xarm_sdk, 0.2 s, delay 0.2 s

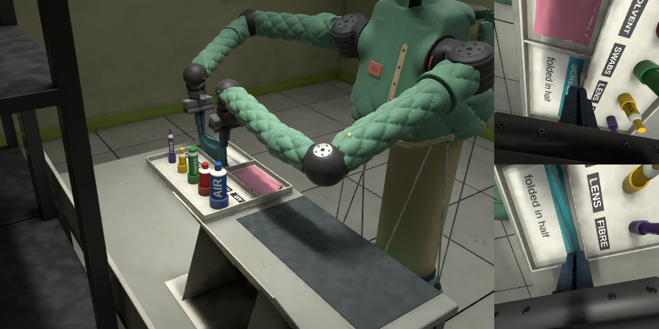R 583 -491 109, 1 17 -99, 100 -1 0, 3. L 579 -333 110, 0 -17 -99, 100 -1 0, 3. Base. Camera 1402 1038 871, -49 -73 -47, -83 56 1
right.set_servo_cartesian([583.0, -491.3, 109.0, 179.8, -9.8, 89.3])
right.set_gripper_position(24)
left.set_servo_cartesian([578.5, -333.2, 109.7, 180.0, 9.6, 89.3])
left.set_gripper_position(24)
base.move(0.0, 0.0, 0.0)

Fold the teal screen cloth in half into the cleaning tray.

right.set_servo_cartesian([584.2, -489.0, 108.8, 179.8, -9.8, 89.4])
right.set_gripper_position(23)
left.set_servo_cartesian([578.8, -330.8, 109.8, 180.0, 9.5, 89.3])
left.set_gripper_position(22)
base.move(0.0, 0.1, 0.0)
